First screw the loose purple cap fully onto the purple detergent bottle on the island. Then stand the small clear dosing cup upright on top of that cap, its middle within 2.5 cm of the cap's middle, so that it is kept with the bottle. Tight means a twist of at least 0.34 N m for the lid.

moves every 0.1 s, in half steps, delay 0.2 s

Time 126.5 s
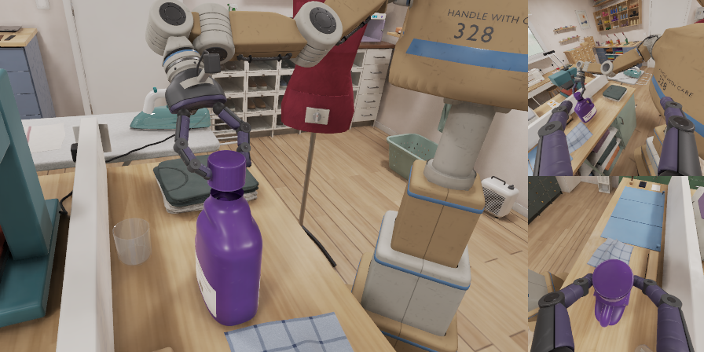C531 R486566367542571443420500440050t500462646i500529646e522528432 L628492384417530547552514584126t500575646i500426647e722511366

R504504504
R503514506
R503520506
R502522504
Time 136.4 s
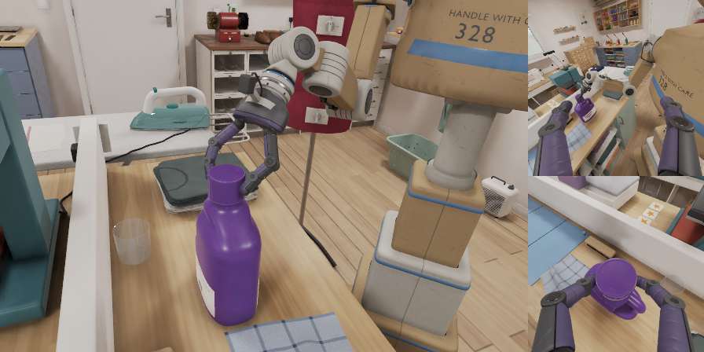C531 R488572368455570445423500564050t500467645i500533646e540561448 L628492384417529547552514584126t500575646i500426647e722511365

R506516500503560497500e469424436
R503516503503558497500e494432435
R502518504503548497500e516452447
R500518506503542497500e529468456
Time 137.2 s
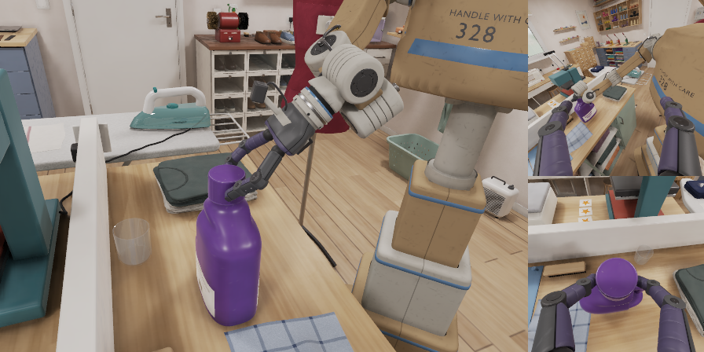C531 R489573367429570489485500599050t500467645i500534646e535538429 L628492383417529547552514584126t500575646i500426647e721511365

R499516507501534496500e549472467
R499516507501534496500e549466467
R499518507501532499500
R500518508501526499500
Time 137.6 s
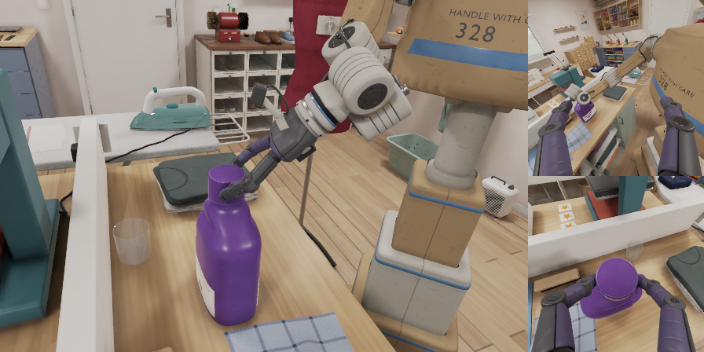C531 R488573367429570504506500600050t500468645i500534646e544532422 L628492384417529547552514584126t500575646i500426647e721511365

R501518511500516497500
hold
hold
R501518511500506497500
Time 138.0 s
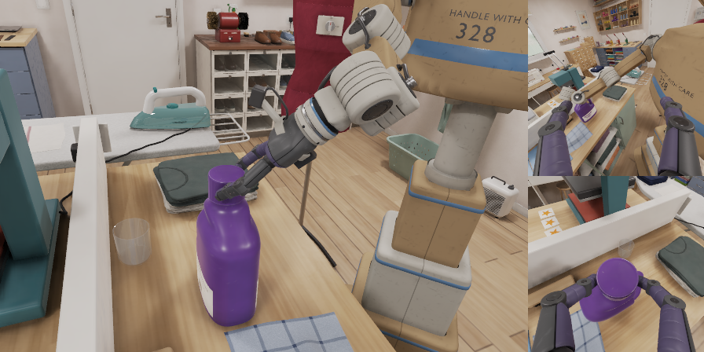C531 R488573366430570513519500598050t500468645i500534646e548526419 L628492384417529547552514584126t500575646i500426647e721511365

hold
hold
hold
Re489514509
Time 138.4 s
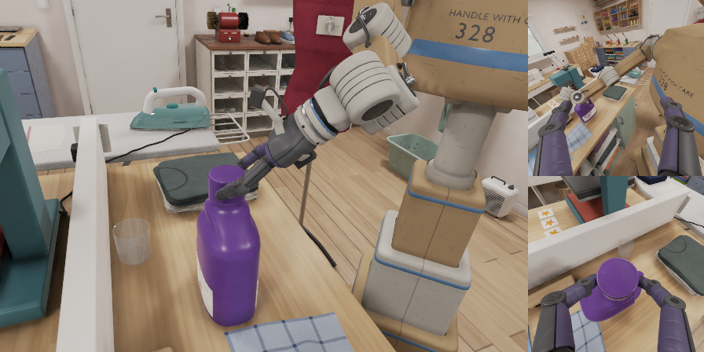C531 R489573366430570514519500598050t500468645i500535646e548526419 L628492384417529547552514584126t500575646i500426647e721511365

Re475522515
Re471524517
R499516513t500520495i500467490e475520515
R499510513t500507499i500488498e481512512
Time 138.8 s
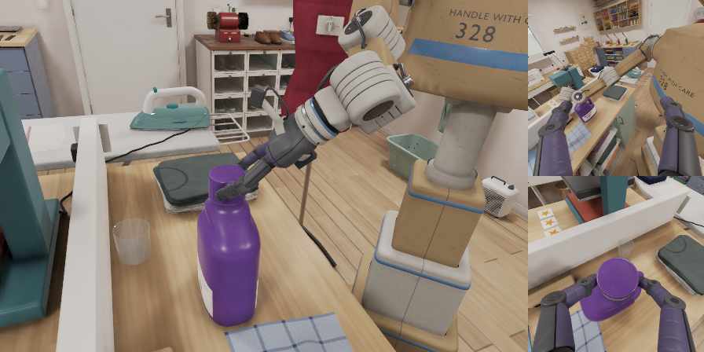C531 R489573366430570514519500598050t500468645i500535646e543529421 L628492384417529547552514584126t500575646i500426647e721511365

R499504513t500499500i500501500e488506508
R499500513t500497500i500503500
R501494511t500496500i500505500
R512482508t500483501i500517500
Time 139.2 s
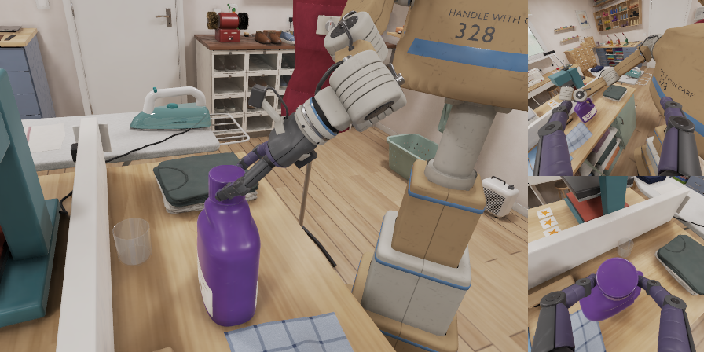C531 R489573366430570514520500598054t500466645i500536646e540531423 L628492383417529547552514584126t500575646i500426647e722511365

R526470505500498500500t500467500i500526500
R547456496500496500500t500463500i500529501
R555444496499492501500t500480500i500523499
R533448506500484500500
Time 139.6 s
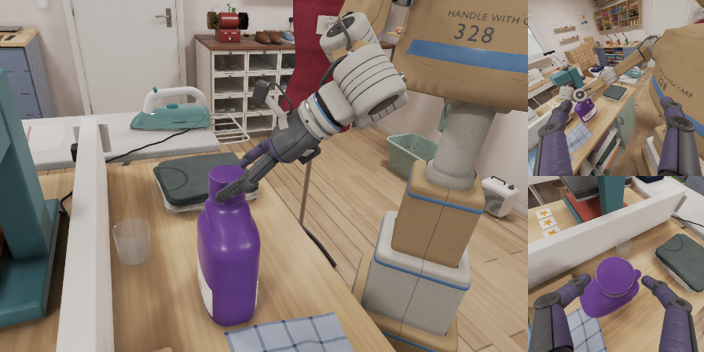C531 R494568366430571514519500598112t500433646i500561648e539529423 L628492384417529547552514584126t500575646i500426647e722511366

R497464524501474499500t500498500e420516549
R469468537500470500500t500498500e406536574
R432474551497462503500t500499500i500501500e408548595
R401488561499454501500
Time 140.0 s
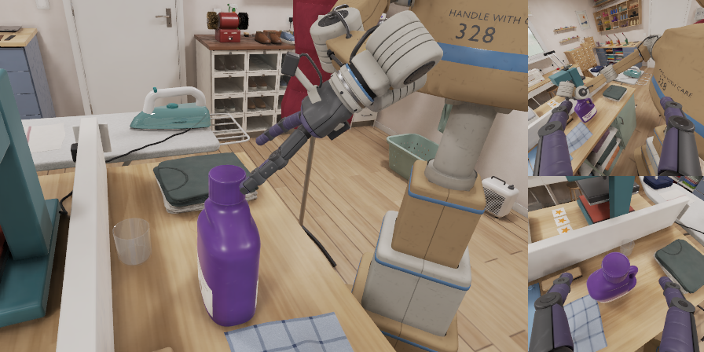C531 R497561367429570504505499600126t500425646i500574646e524532432 L628492383417529547552514584126t500575646i500426647e722511366

R387498565500450503500
R383498566499448504500
R390496562499452504500
R398494558497456506500
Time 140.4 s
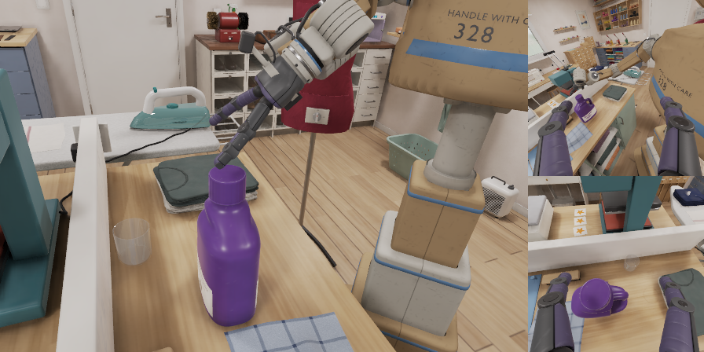C531 R477559378431569480472500596126t500425646i500574646e512544456 L628492384417529547552514584126t500575646i500426647e722511366

R405498554497458506500
R409506552497462506500
R414516549499464504500
R432548541499466504500e552486425
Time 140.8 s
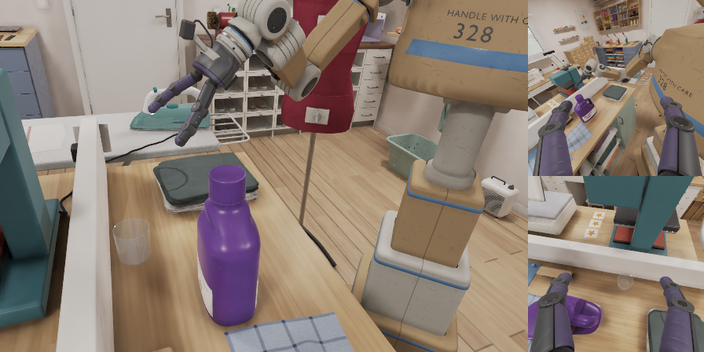C531 R456558389440568457442501582126t500425646i500574646e526558457 L628492384417530547552514584126t500575646i500426647e722511366

R455586529497468503500
R484604512499474501500
R506600500499482501500
R513578495499490501500
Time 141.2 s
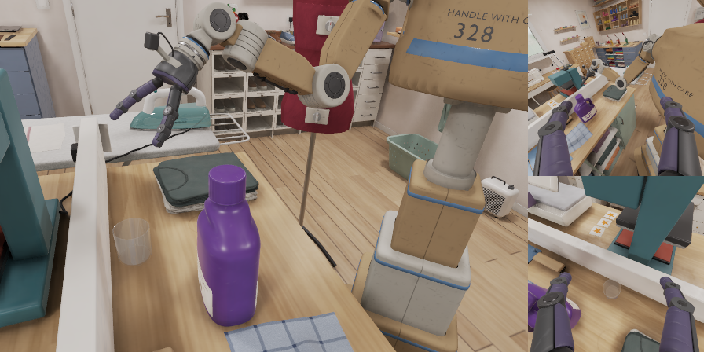C531 R443570397451566443424500565126t500425646i500574646e535555445 L628492383417530547552514584126t500575646i500426647e722511366

R511552497500494500500
R507526498
hold
hold
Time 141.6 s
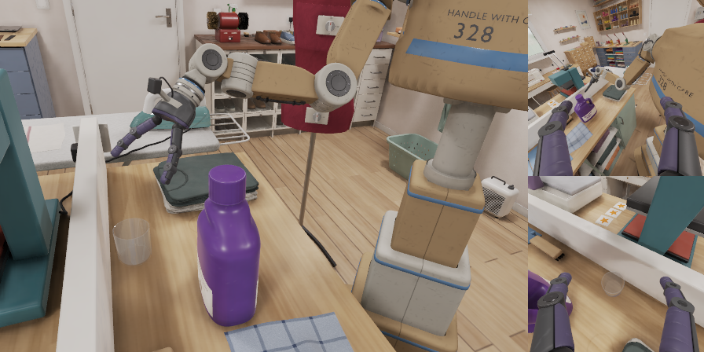C531 R445585396455566439420500559126t500425646i500574646e537557445 L628492384417530547552514584126t500575646i500426647e722511366

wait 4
R501496501
hold
hold
hold
R500504503e499506499 L502504504e496508499
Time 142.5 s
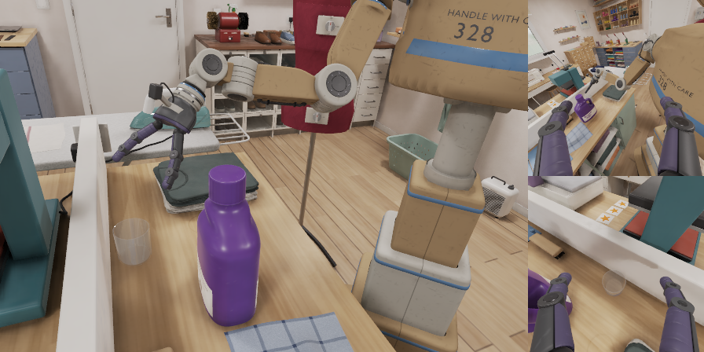C531 R445586395455566439420500559126t500425646i500574646e537557445 L628492384417530547552514584126t500575646i500426647e722511366

R500518503e500518494 L502520504e494524497
R501536501e501532493 L501536501e493540496
R503548500e502540491 L501548501e494550497
R503554503e504542493 L502554504e496556499
R502548504e503540494 L502550504e496552499
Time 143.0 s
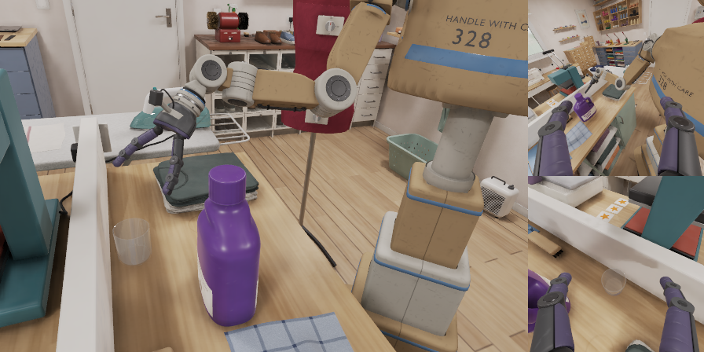C531 R445591395455566439420500559126t500425646i500574646e538562443 L628498383417529547552514584126t500575646i500426647e721519365

R500538503e498538496 L502540504e494544497
R501536501e500538494 L500538503e494542497
R501534501e498538493 L500534503e493538496
R500520503e498528493 L501520501e491526495
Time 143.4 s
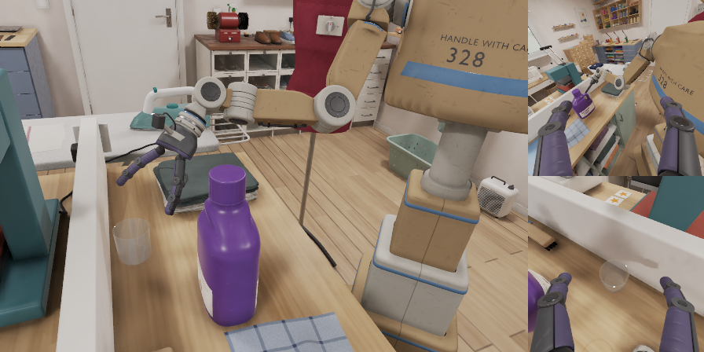C531 R445602396455566439420500559126t500425646i500574646e538571442 L628508384417529547552514584126t500575646i500426647e721529365

hold
L502496504
hold
hold
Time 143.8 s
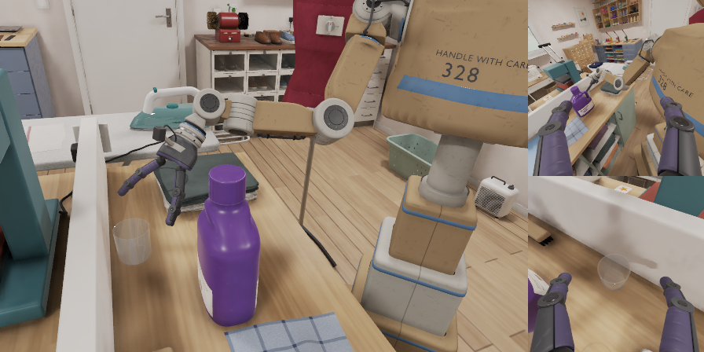C531 R445606396455566439420500559126t500425646i500574646e538574441 L628512383417529547552514584126t500575646i500426647e720532365

R501498501
R500506494500504500500t500512500i500487500
R497522486499510501500
R492536479499516501500t500511500i500489500
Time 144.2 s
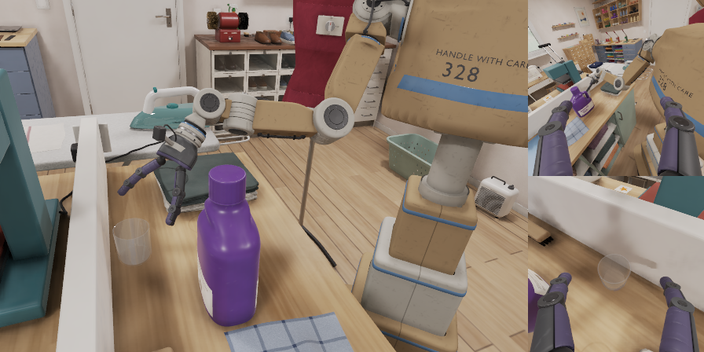C531 R445606395455566440420500560126t500428647i500571647e538574441 L628512384417530547552514584126t500575646i500426647e720532365

R488546475500516500500t500507500i500489500
R486546477500512500500t500506500i500488500
R485540481t500505500i500489500
R487528488t500506500i500489500 L502498504
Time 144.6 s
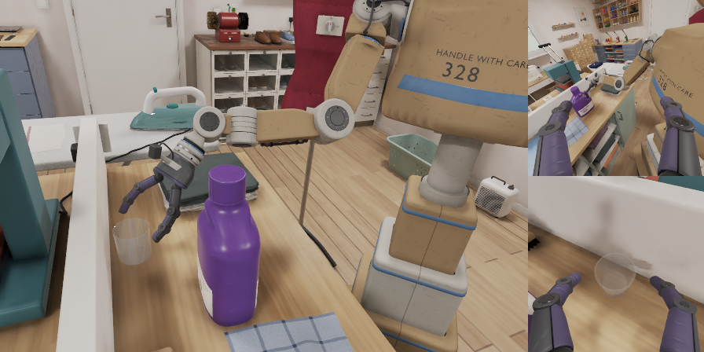C531 R442617389449565444427500568093t500443647i500552647e537574442 L628512383417530547552514584126t500575646i500426647e720532365

R493518493t500507500i500488500
R497506497t500508500i500488500
R500500500t500508500i500495500
Rt500508500i500495500
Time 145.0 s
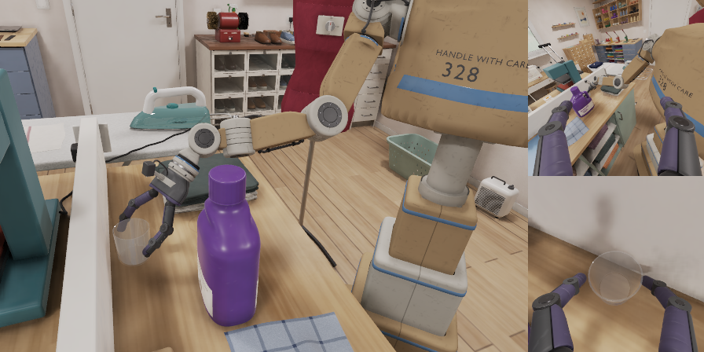C531 R440620388448565445427500568074t500450647i500541647e534573442 L628512384417530547552514584126t500575646i500426647e720532365

Rt500508500
Rt500508500
Rt500501499i500493499
Rt500512498i500475494
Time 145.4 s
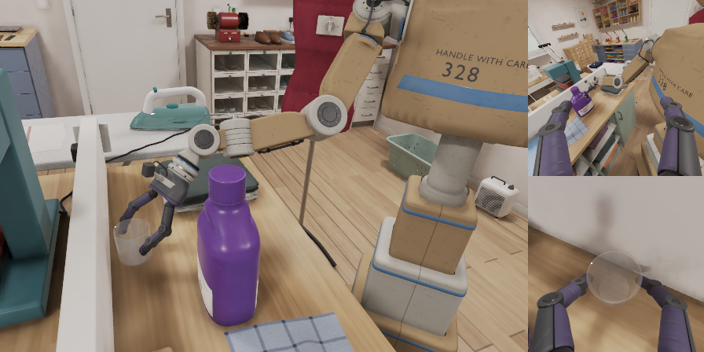C531 R440620387448565445427500568062t500459647i500537647e534573442 L628512384417530547552514584126t500575646i500426647e720532365

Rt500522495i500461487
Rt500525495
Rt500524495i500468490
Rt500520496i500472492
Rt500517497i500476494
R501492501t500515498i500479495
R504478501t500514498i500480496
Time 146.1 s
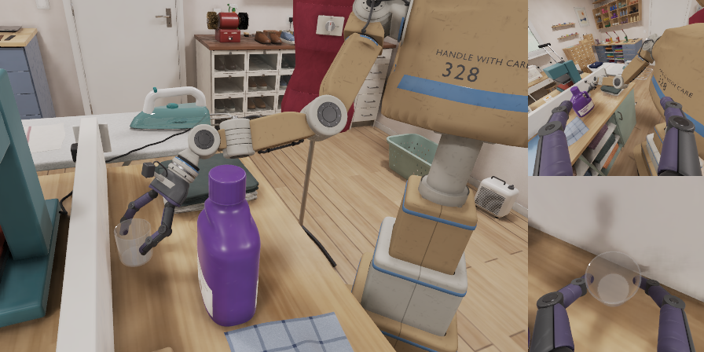C531 R440621387448565445427500568058t500459646i500533646e534573442 L628512384417530547552514584126t500575646i500426647e720532365

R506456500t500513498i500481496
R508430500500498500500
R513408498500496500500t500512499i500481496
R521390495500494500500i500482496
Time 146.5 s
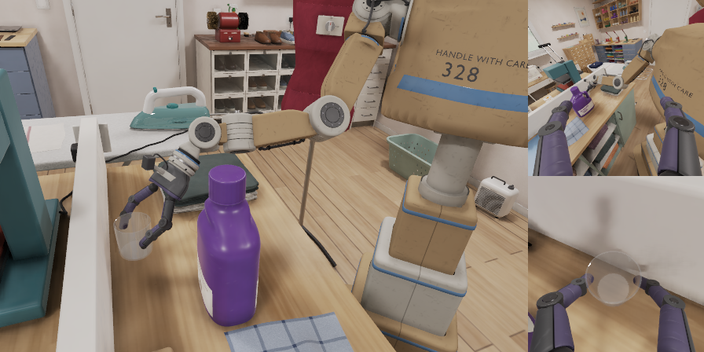C531 R441613387449565444427500568059t500459646i500534647e536573441 L628512384417530547552514584126t500575646i500426647e720532365

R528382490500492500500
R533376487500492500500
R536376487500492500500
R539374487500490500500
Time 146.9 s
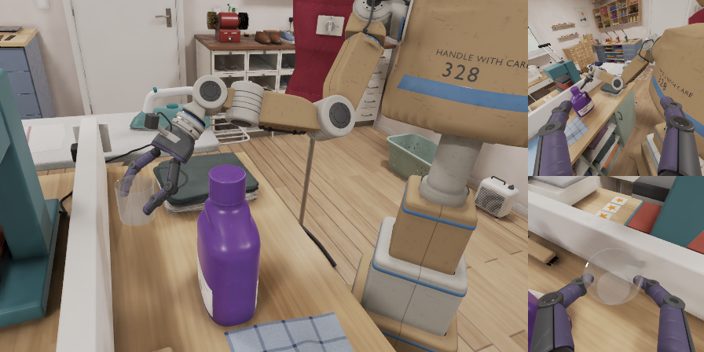C531 R446589385451565442423500564058t500459646i500534647e537571438 L628512384417529547552514584126t500575646i500426647e720532365

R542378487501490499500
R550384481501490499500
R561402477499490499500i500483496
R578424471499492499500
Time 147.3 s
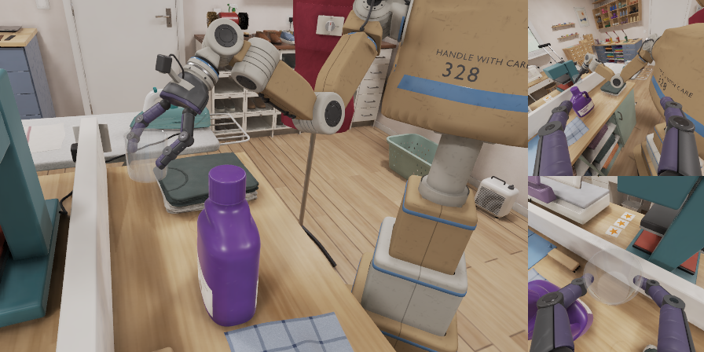C531 R455565381455565439420499559058t500459646i500534647e529567440 L628512384417529547552514584126t500575646i500426647e720532365

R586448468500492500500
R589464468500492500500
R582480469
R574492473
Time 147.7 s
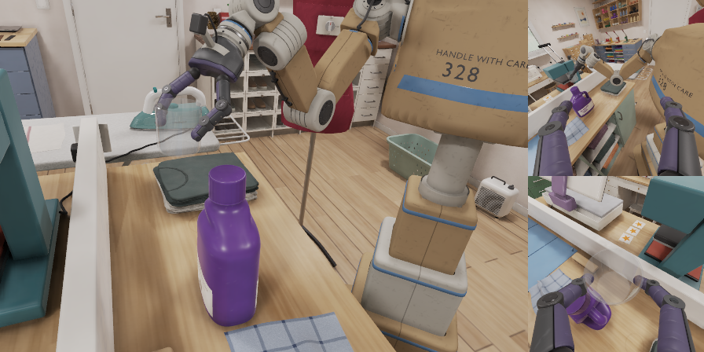C531 R473553374458565437416499555058t500459646i500534646e526566441 L628512384417529547552514584126t500575646i500426647e720532365

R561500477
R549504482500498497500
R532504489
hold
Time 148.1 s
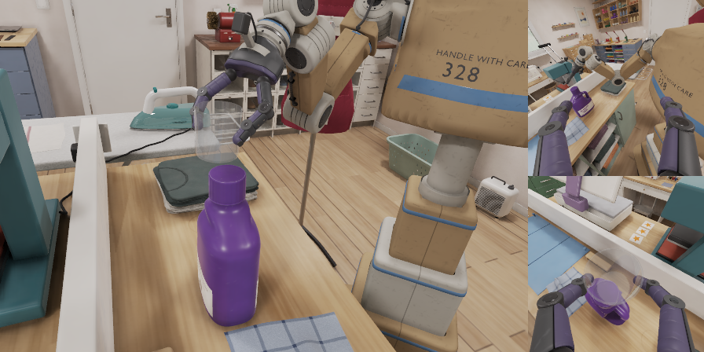C531 R486553368459565436416500554058t500459646i500534646e526567442 L628512384417529547552514584126t500575646i500426647e720532365

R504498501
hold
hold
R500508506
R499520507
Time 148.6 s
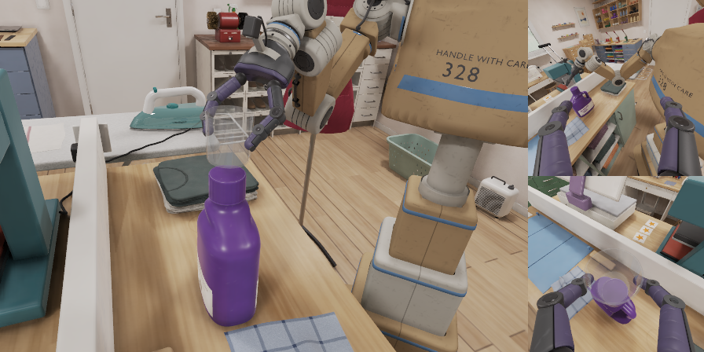C531 R488553368459565436416500554058t500459646i500534646e526567442 L628512384417529547552514584126t500575646i500426647e720532365

R497526506
R497524506
R499520504
R500514503
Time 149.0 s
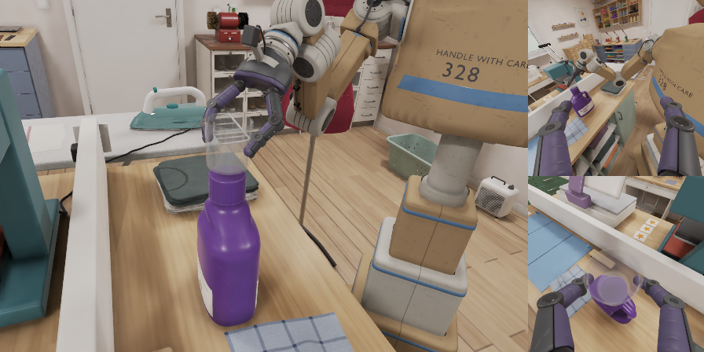C531 R487558368460565436416500554058t500459646i500534646e529571444 L628512384417530547552514584126t500575646i500426647e720532365

R500508503
hold
hold
R500502503t500509499i500487498
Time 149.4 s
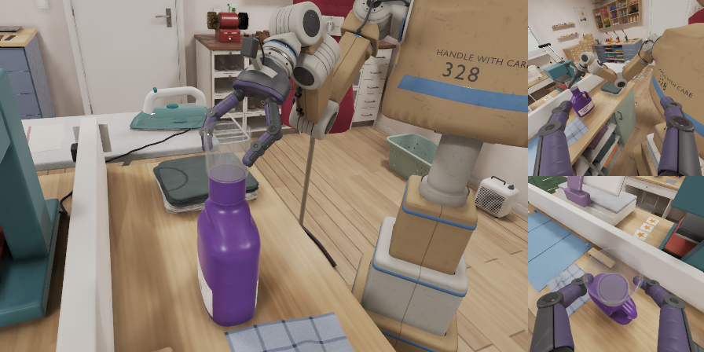C531 R487560368459565436416500554058t500459646i500533646e530572444 L628512384417529547552514584126t500575646i500426647e720532365

R500500503t500503500i500495500
R500498503t500499500i500501500
R500496503t500497500i500503500
R500494503t500495500i500505500
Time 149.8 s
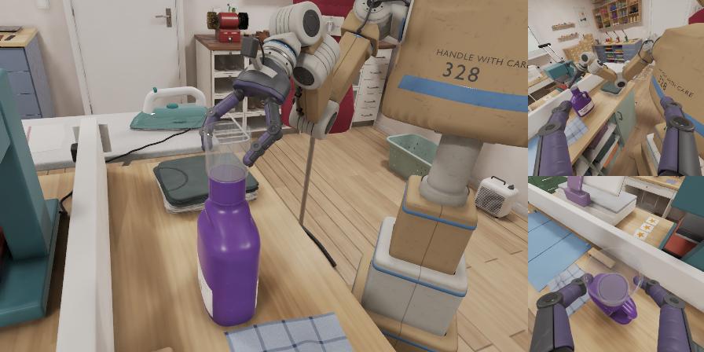C531 R487560368459565436416500554060t500457646i500534647e529572444 L628512383417529547552514584126t500575646i500426647e720532365

R502492504t500483500i500521500
R509490514t500482500i500525500
R517490529t500489499i500519499
R529488548
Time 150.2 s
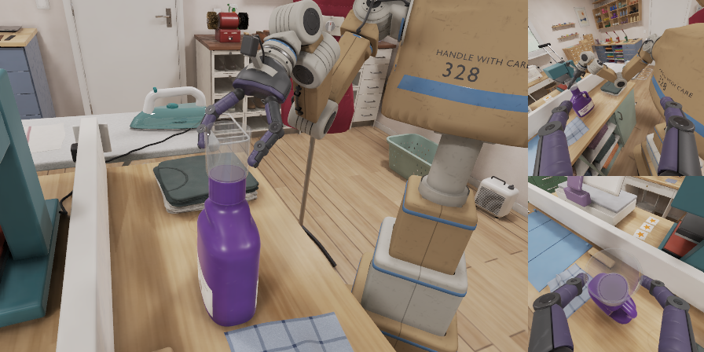C531 R488559369459565436416500554093t500442646i500552647e529571445 L628512383417529547552514584126t500575646i500426647e720532365

R538486562
R541488570i500501500e481516542
R544494573
R535496559
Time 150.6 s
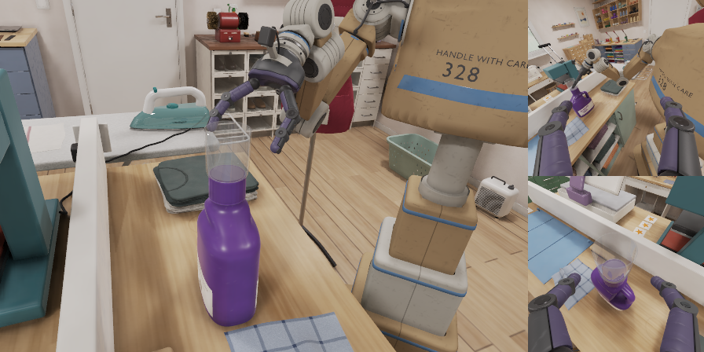C531 R495557381459565436416500554105t500439646i500560646e524574453 L628512384417529547552514584126t500575646i500426647e720532365

R525498541
R512498519
hold
hold
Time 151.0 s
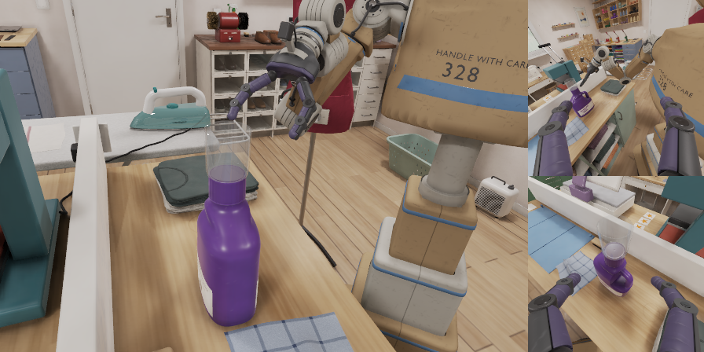C531 R501557389459565436416500554105t500439645i500561646e522576459 L628512384417530547552514584126t500575646i500426647e720532365

R500498503
hold
hold
hold
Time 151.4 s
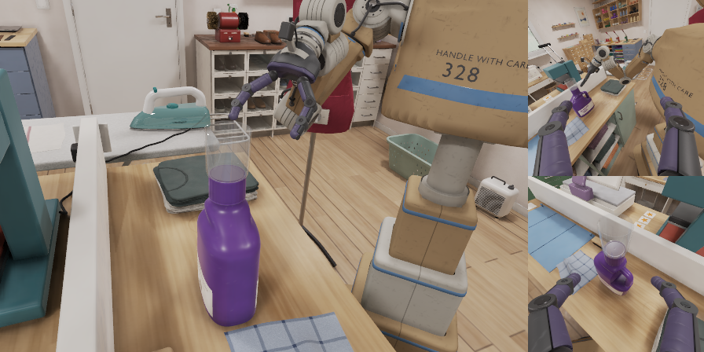C531 R501557389460565436416500554105t500439645i500561646e522576459 L628512384417529547552514584126t500575646i500426647e720532365

hold
hold
hold
hold
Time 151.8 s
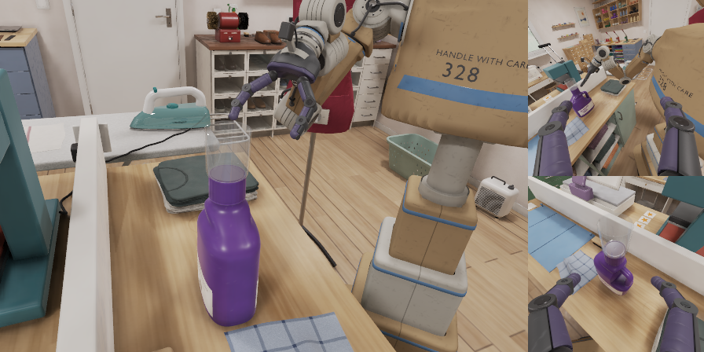C531 R501557389460565436416500554105t500439645i500561646e522576459 L628512384417529547552514584126t500575646i500426647e720532365

hold
hold
hold
hold
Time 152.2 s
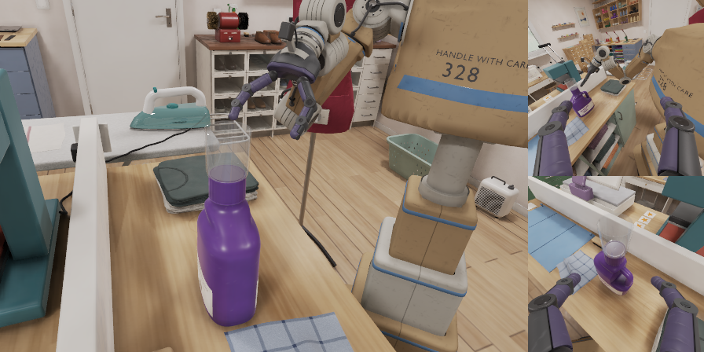C531 R501557389460565436416500554105t500439645i500561646e522576459 L628512384417529547552514584126t500575646i500426647e720532365

done
